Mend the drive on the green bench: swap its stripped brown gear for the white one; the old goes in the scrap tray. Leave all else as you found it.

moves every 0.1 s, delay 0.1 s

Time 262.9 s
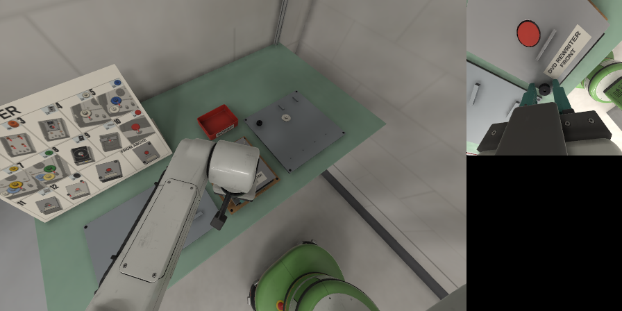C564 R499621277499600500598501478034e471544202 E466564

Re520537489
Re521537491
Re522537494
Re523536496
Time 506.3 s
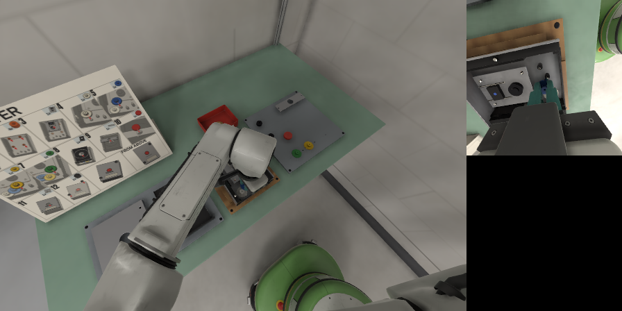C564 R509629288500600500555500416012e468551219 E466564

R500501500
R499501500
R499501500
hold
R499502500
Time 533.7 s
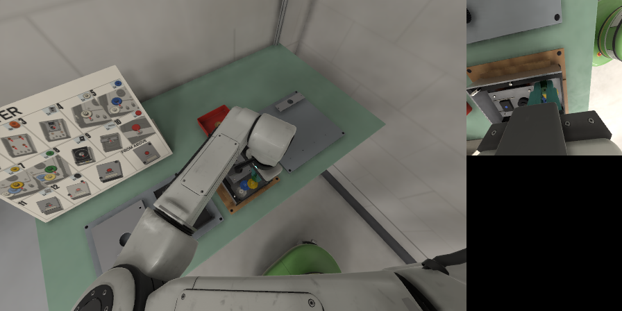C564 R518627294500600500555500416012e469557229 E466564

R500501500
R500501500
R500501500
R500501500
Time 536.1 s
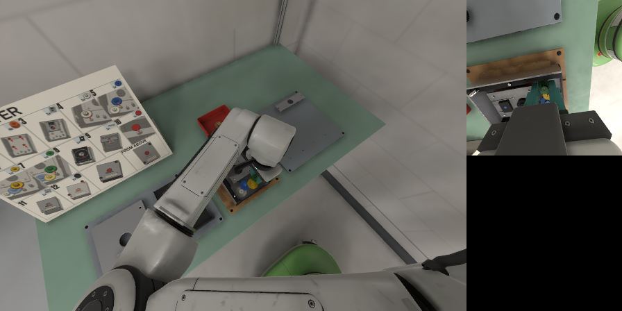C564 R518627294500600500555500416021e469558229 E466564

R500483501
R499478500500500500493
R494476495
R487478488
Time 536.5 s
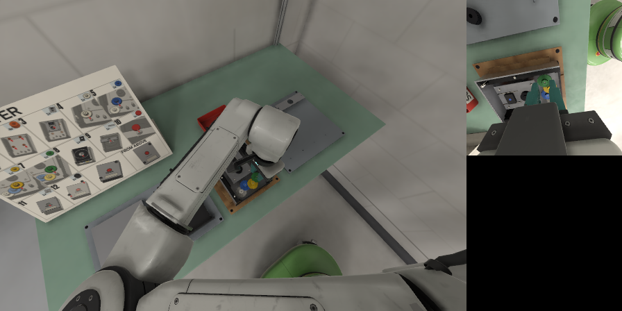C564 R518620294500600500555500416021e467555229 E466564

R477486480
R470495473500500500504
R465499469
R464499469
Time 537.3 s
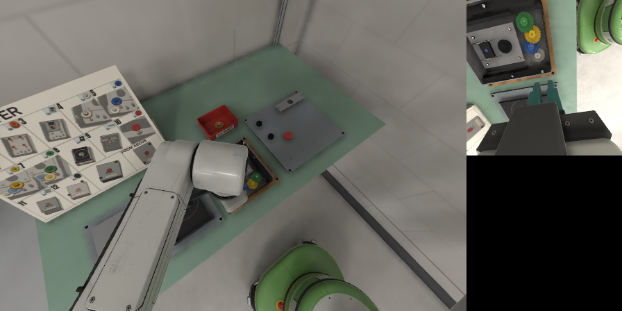C564 R492615272500600500555501416015e473539196 E466564

R466501471
R467500472
R469500474
R473501478
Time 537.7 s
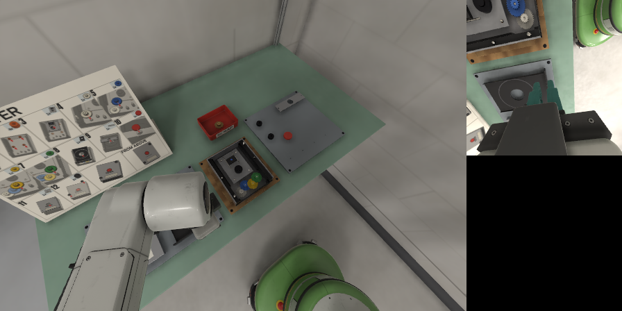C564 R478615260500600500555500416015e480533183 E466564

R480508484
R487515490
R494518495
R498515498
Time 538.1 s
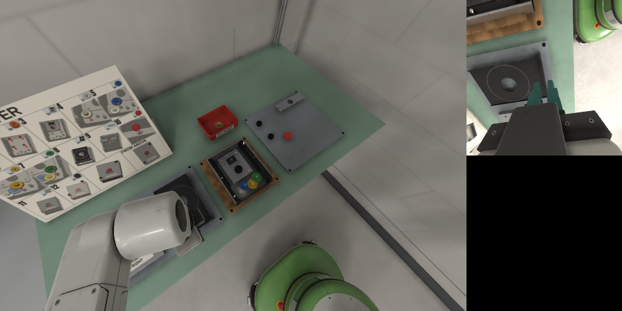C564 R471620254500600500555500416015e484533178 E466564

R501511500
R501508501
hold
R500501500
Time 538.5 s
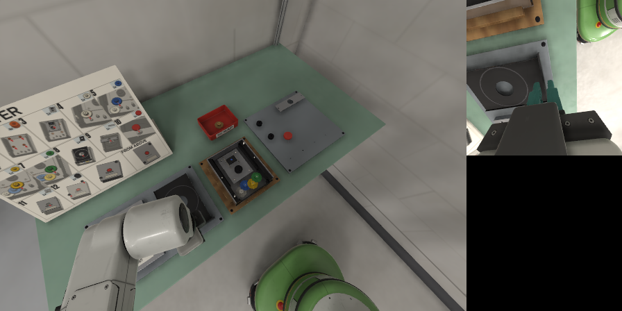C564 R471624254500600500555500416015e484536179 E466564

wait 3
R500500500
R500502500
R499504500
R499504500
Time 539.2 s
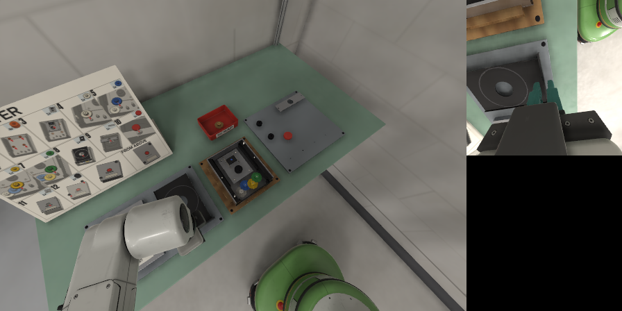C564 R471625254500600500555501416015e484536179 E466564

R500504500
R501504499
R500504499
R500503500
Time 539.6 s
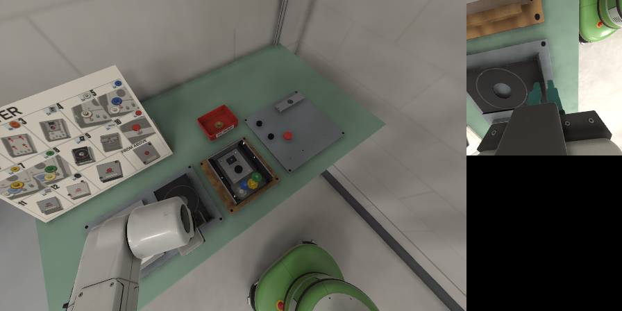C564 R471627254500600500555501416015e484537179 E466564

R500503500
R500502500
R500502500
hold
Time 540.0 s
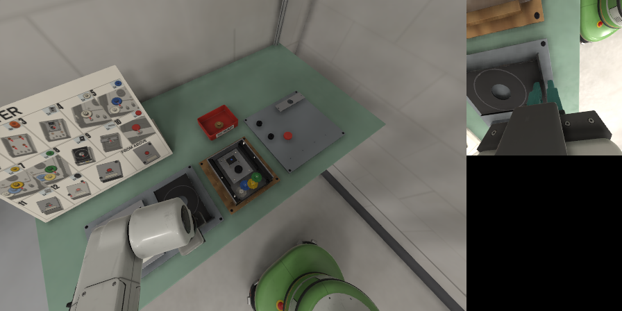C564 R470628254500600500555500416015e484538179 E466564

R500501500
hold
R500501499
R500501499
hold
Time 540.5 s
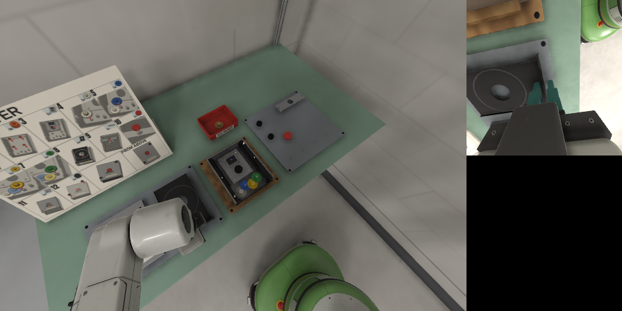C564 R470628254500600500555500416015e484539179 E466564

hold
R500500500500500500485
hold
hold
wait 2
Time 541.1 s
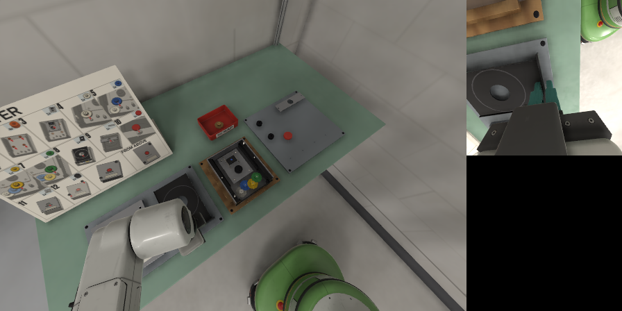C564 R470629254500600500555500416006e485539179 E466564

hold
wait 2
R500495500
R500490500
R500483500e498486498
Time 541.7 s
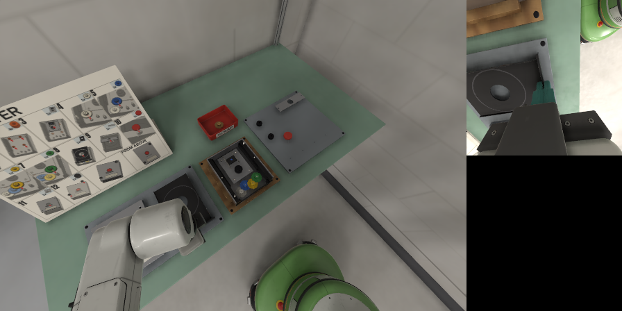C564 R470628254500600500555500416003e485538179 E466564

R501477500
R501470500
R504467502
R516474508
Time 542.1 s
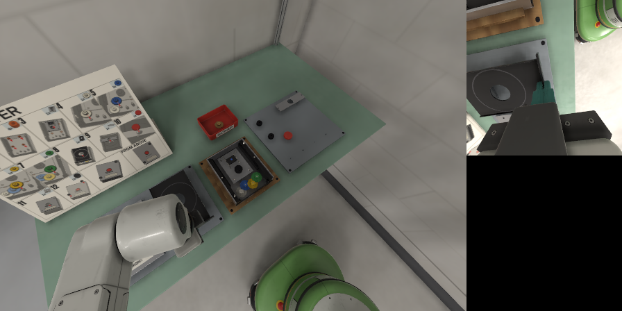C564 R470619254499600500555501416003e484532178 E466564

R527485515
R532494519
R533498520
R533499520
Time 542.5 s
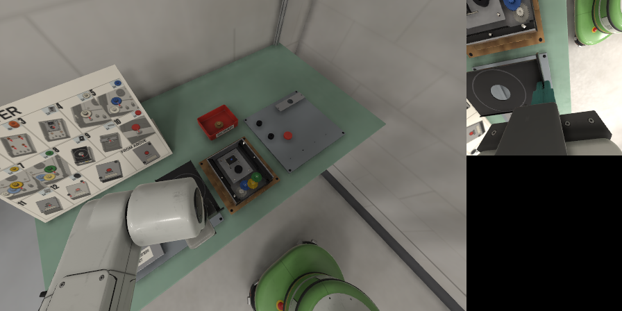C564 R480611259499600500555501416003e482529180 E466564

R534499520
R534499520
R535500521
R535500521
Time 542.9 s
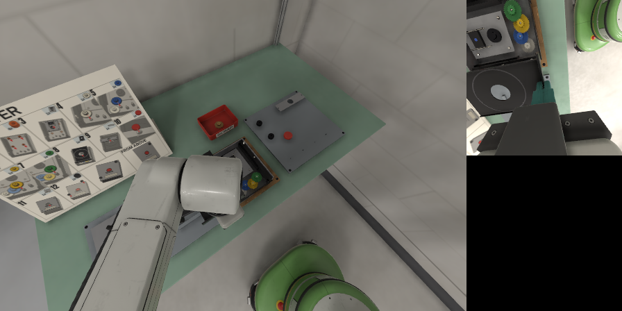C564 R494611267499600500555501416003e476534189 E466564

R534500520
R533500518
R531500517
R525505514
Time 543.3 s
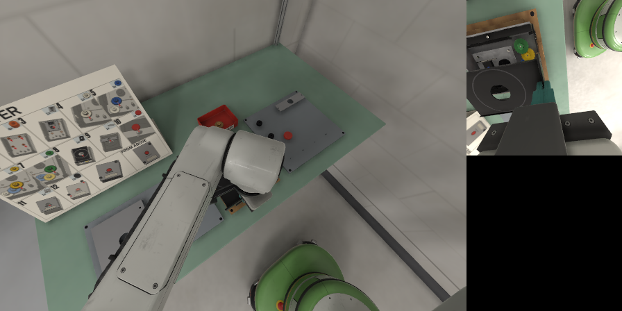C564 R508611275499600500555500416003e470541203 E466564

R518510510
R510514506
R504515502
R501512500
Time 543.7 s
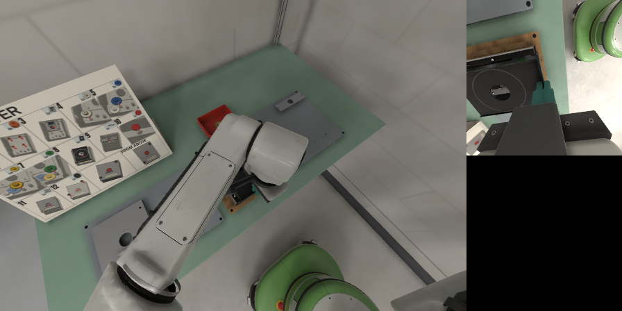C564 R516615280500600500555500416003e468548213 E466564

R500508500
hold
R500501500
hold
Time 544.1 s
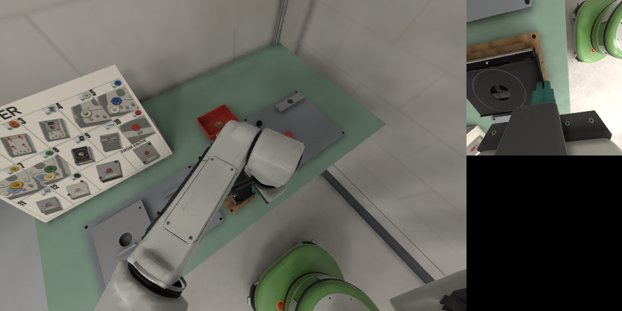C564 R516619280500600500555500416003e469550213 E466564

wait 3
R500501500
hold
R500501501
R500501500
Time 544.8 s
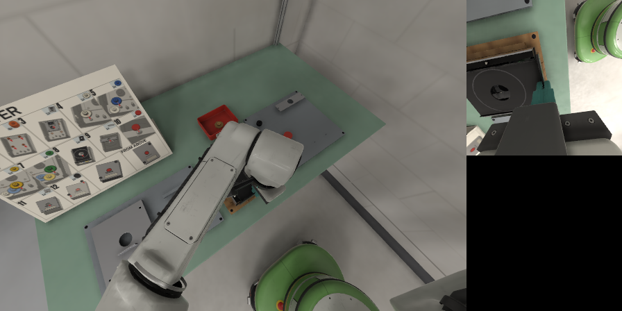C564 R516619280500600500555500416003e469550213 E466564

R500502500
R500502500
R500502500
hold
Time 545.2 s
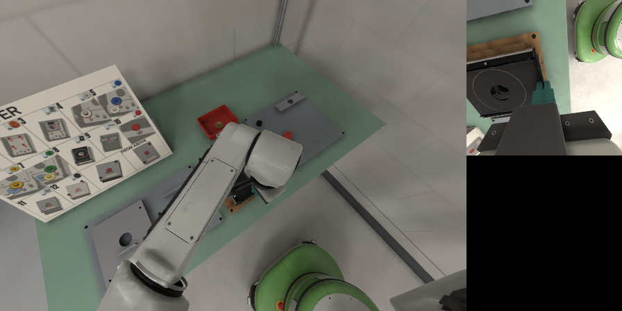C564 R516620280500600500555500416003e469551213 E466564

R500501500
R500501500
R500501500
R500501500
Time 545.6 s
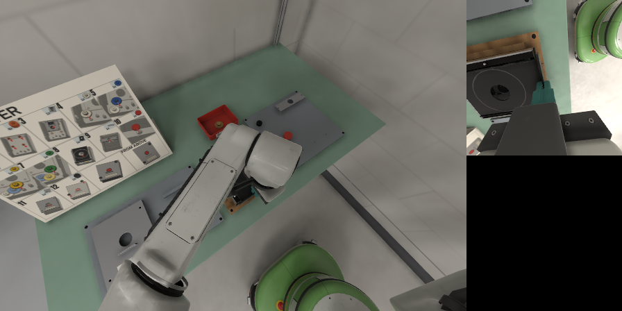C564 R516621280500600500555500416003e470551213 E466564

R500501500
R500502500
hold
R500501500
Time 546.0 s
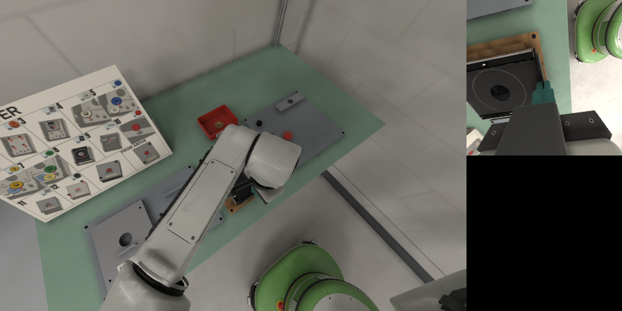C564 R516622280500600500555500416003e470551213 E466564

R500501500
R500501500
R500501500
R500501500
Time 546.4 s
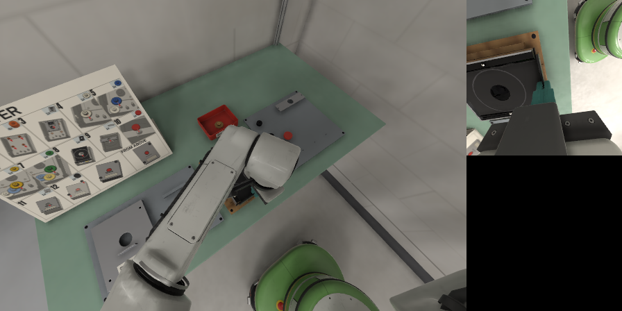C564 R516622280500600500555500416003e470552213 E466564

R500501500
R500501500
R500502500
hold
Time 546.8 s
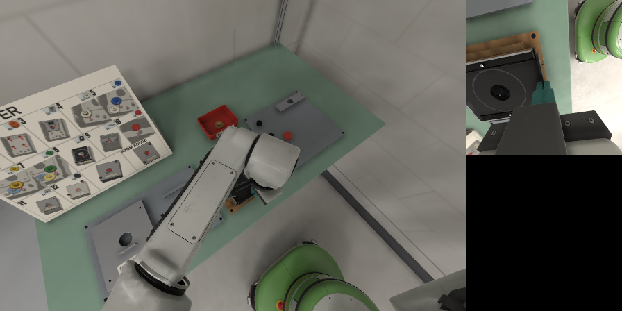C564 R516623280500600500555500416003e470552213 E466564

R500501500
R500501500
R500501500
R500501500
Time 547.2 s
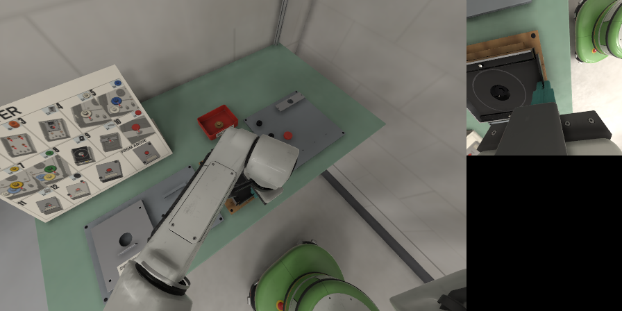C564 R516624280500600500555500416003e470552213 E466564

hold
R500501500
R500501501
R500502500
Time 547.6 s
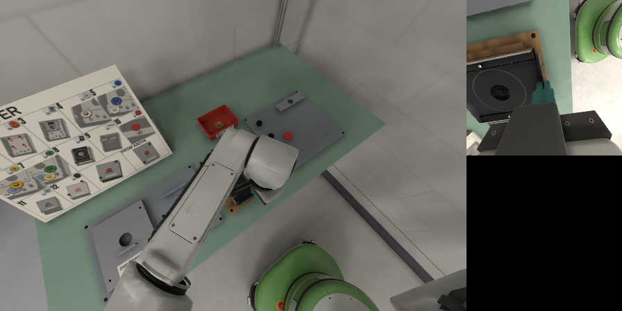C564 R516624280500600500555500416003e470552213 E466564

hold
R501501499
R500500500
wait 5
R501500500500500500514
R501500500500500500510
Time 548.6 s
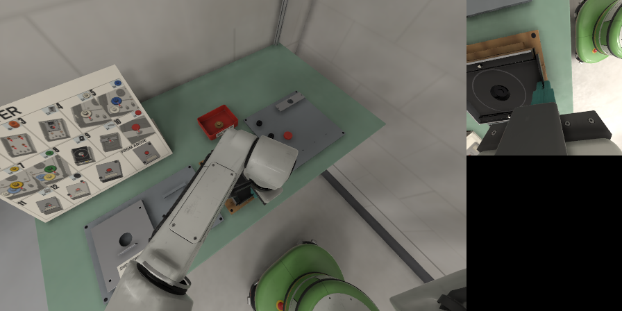C564 R516625280500600500555501416003e470553213 E466564

hold
hold
hold
hold
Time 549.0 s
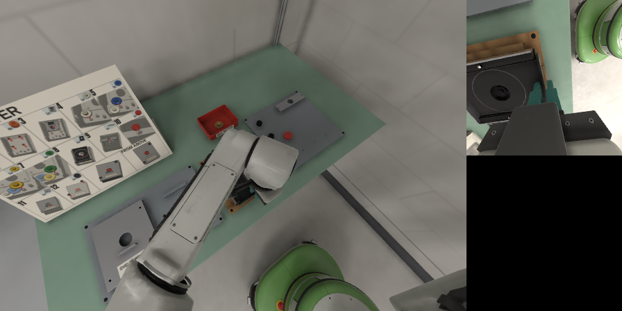C564 R516625280500600500555501416013e470553213 E466564

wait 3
R499499501
hold
R499500502
hold
hold
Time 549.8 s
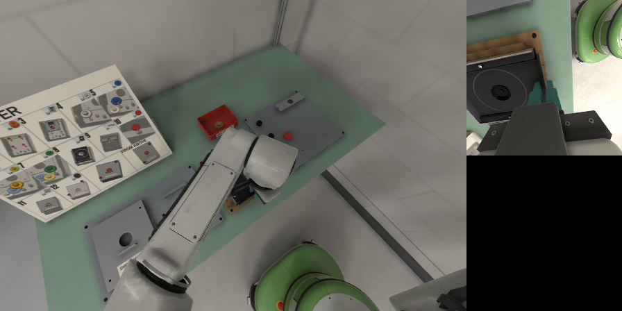C564 R516625281500600500555501416013e470553213 E466564

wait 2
R499499500
hold
R499500501
hold
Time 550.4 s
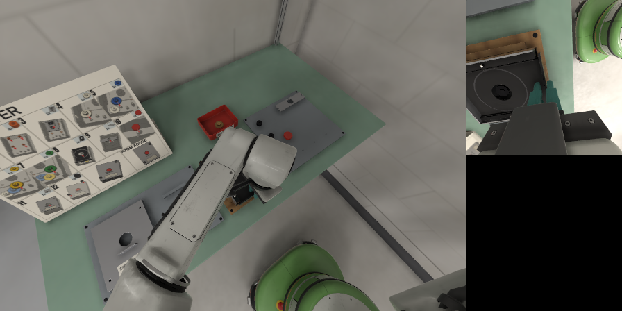C564 R515624281500600500555501416013e470553213 E466564

R500500501
R500500501
hold
R499499501
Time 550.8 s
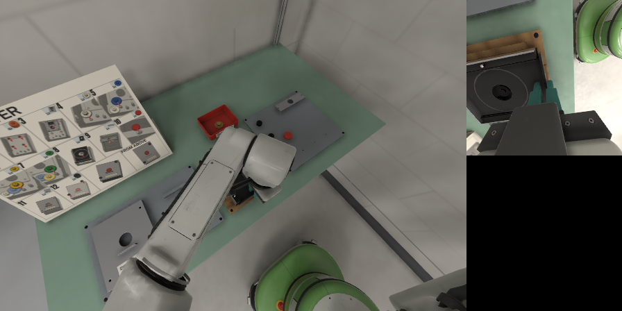C564 R515625281500600500555500416013e470553213 E466564

hold
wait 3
R501500499
R502499498
hold
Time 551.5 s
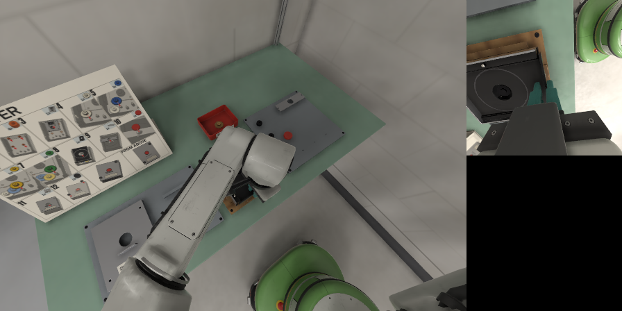C564 R515625282500600500555501416013e470553214 E466564

hold
hold
R500495500
R500490500
R500484500
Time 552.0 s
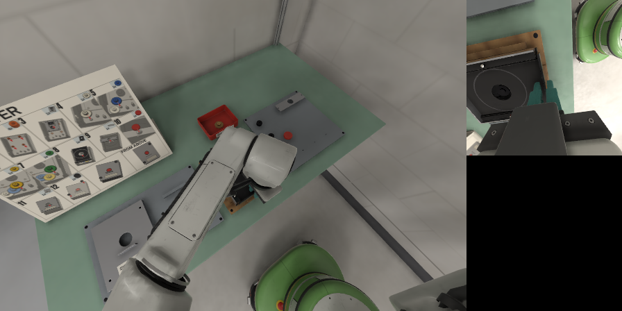C564 R515624281500600500555500416013e470552213 E466564

R501481502500500500533
R505482513
R511487526
R516493536
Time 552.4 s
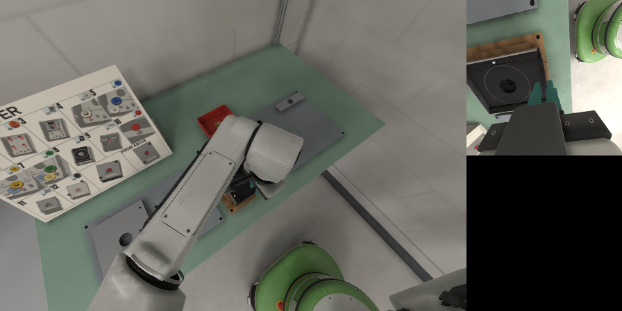C564 R516617283500600501555501416013e468550216 E466564

R519497541
R520499543
R520501543
R520502543
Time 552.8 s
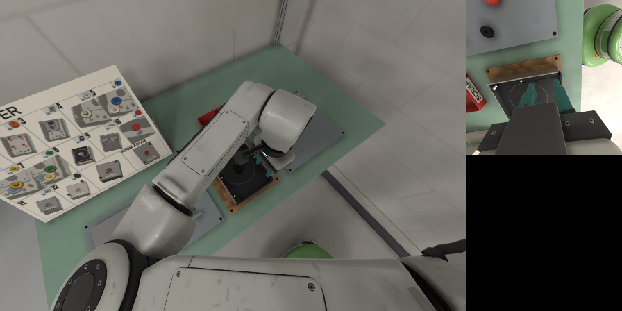C564 R523615299500600500555500416041e467555239 E466564

R519502543
R519501543
R520501543
R520501543
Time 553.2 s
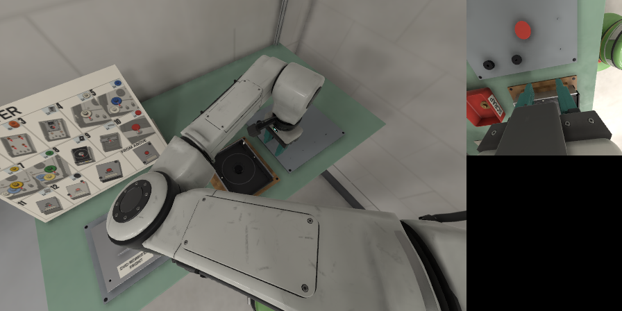C564 R531615317500600500555500416046e472559261 E466564

R520500543
R519500543
R518501543e520496540
R518502544e521494539
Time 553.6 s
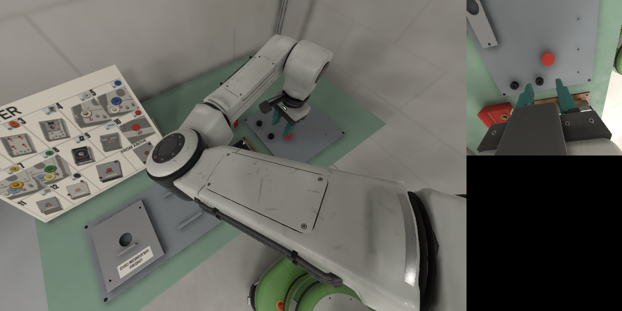C564 R540616335500600500555500416046e480560279 E466564

R519501544
R520501544
R519501544
R518501542
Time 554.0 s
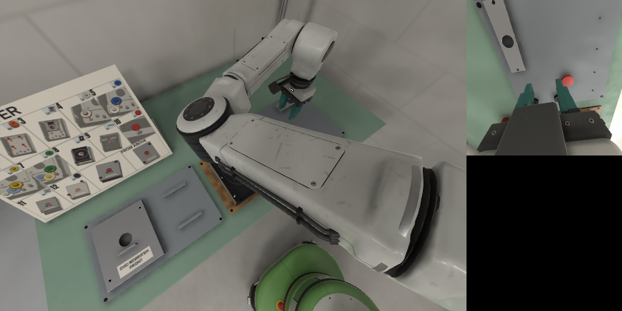C564 R548617353500600500555500416046e490558295 E466564

R517501540
R515501537
R513501533
R509508523e518495515
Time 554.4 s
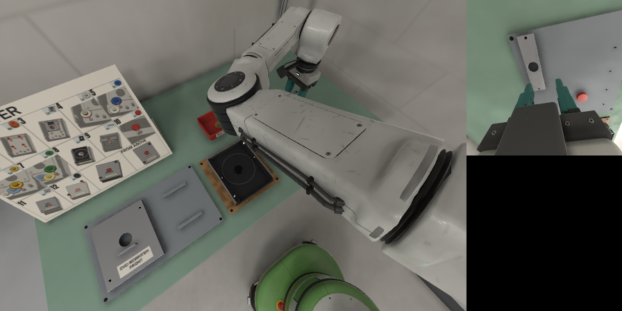C564 R556617370500600500555500416046e502556308 E466564

R505515514
R502518507
R501516503
R499512500
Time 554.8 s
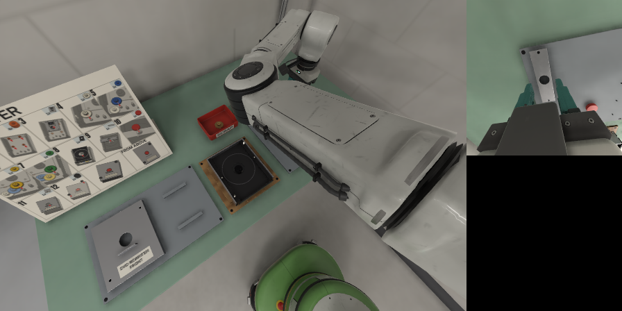C564 R559623377500600500555500416046e508556312 E466564

R499508499
hold
R500501500
hold
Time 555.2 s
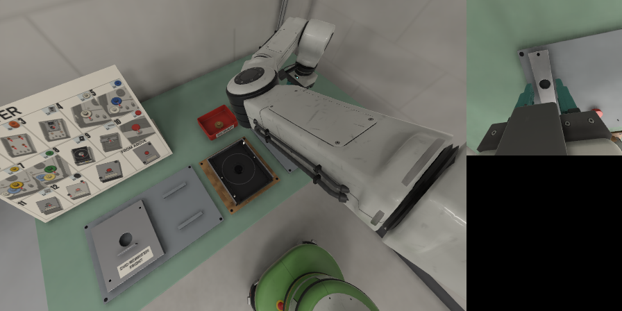C564 R558626377500600500555500416046e509558312 E466564

hold
R500500500
R500502499
R500503499
R500503499
R500503499
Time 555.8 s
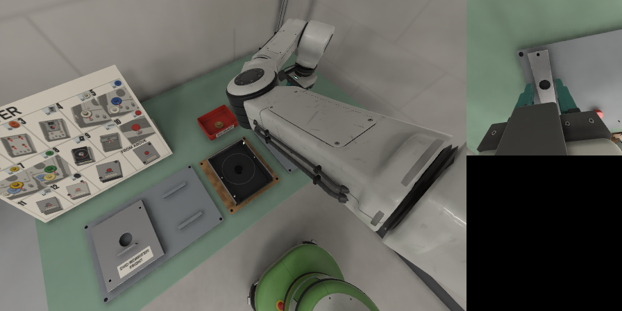C564 R558627377500600500555501416046e509558311 E466564

R501504499
R501504500
R501504500
R500503499
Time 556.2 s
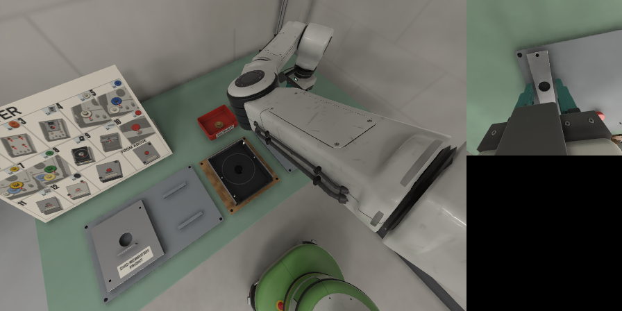C564 R559629377500600500555501416046e509559311 E466564

R500502499
R499501500
R500501500
R500501500
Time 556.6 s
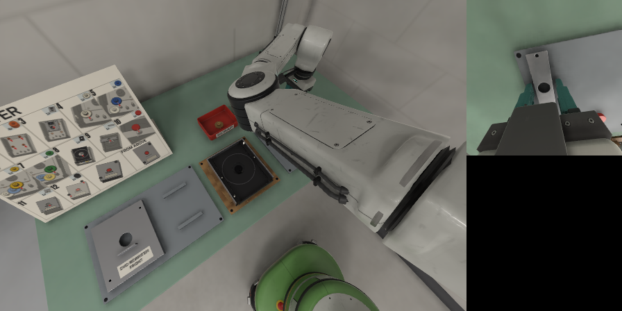C564 R558630377500600500555501416046e510560311 E466564

R500502499
hold
R500501500
hold
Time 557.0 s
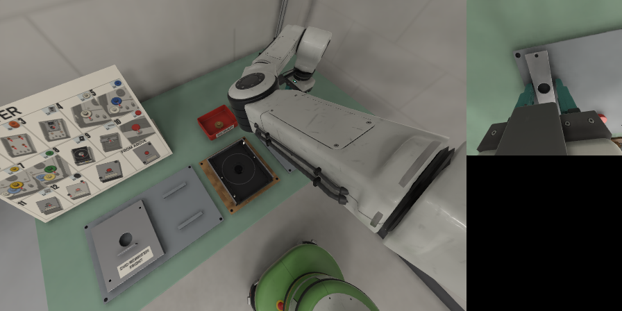C564 R558631376500600500555501416046e510560311 E466564

hold
hold
R500500499500500500492
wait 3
R500499500500500500492
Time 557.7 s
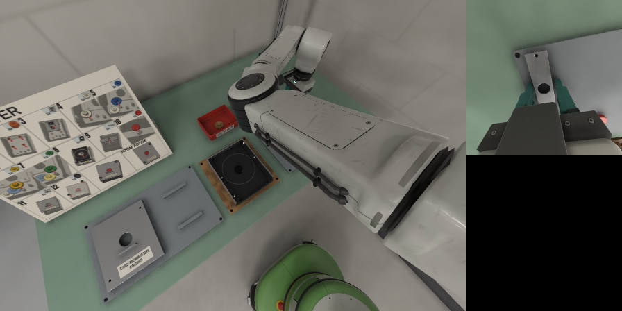C564 R558631376500600500555501416040e510560311 E466564

hold
R500499500500500500492
hold
hold
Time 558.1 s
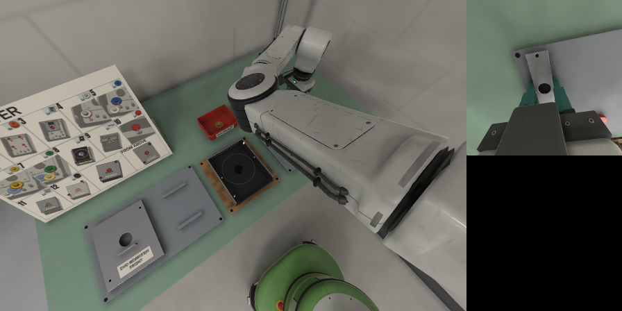C564 R558631376500600500555500416035e510560311 E466564

R501500500
hold
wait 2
R500495500
R500489500
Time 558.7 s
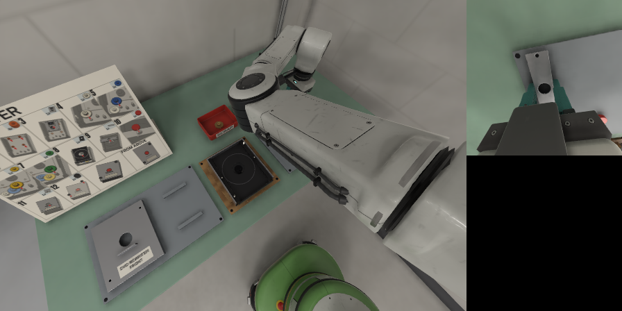C564 R559631376500600500555500416035e510560311 E466564

R499481500
R499475499
R498469497
R494468493e487484499
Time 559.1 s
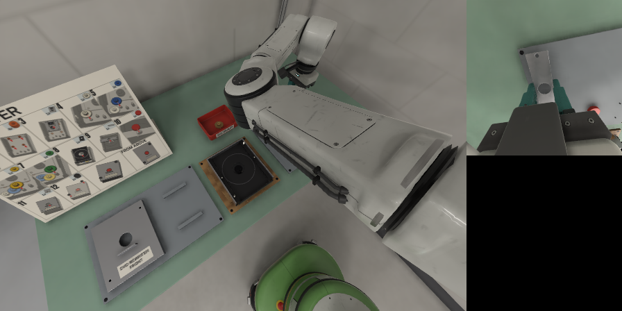C564 R558623376500600501555501416035e508558311 E466564

R485478481e477491488
R476490468e468500476
R472498461
R472498460
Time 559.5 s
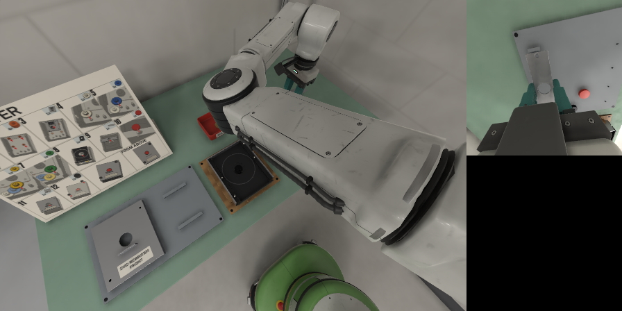C564 R551615367500600501555501416035e499554306 E466564

R472498460
R471499460e470503462
R471500459e472501460
R471499459
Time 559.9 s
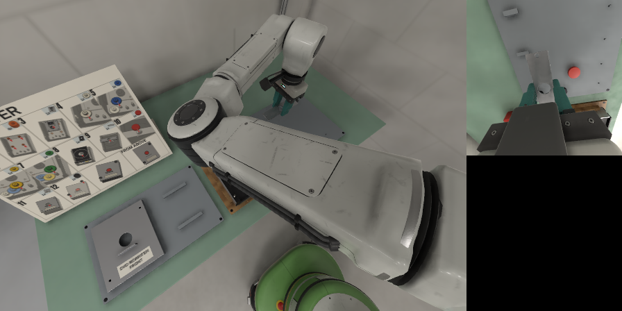C564 R539614351500600501555501416035e485557291 E466564

R471499459
R471500460
R472500460
R472500460e482497454
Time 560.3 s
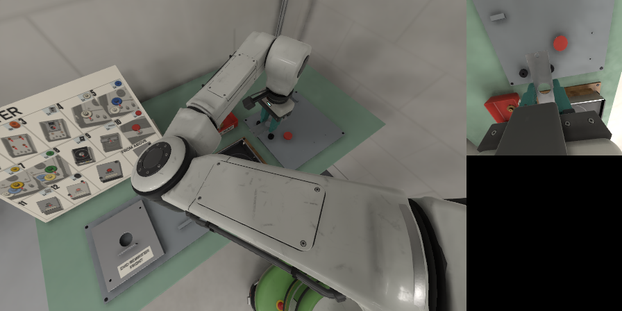C564 R527614334500600501555501416035e475558272 E466564

R471500460e484494452
R471499461
R472499462
R473499463
